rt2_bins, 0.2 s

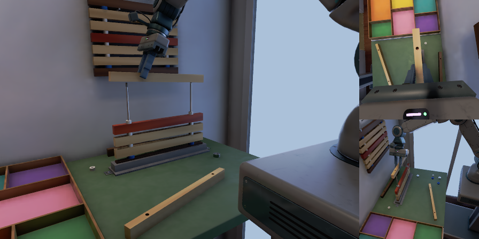R 618 220 298, -4 42 -91, 99 10 0, 17. Base. Camera -103 461 315, 87 -45 -21, -46 -89 -1

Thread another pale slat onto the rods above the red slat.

0 128 129 124 128 128 128 254 128 128 128
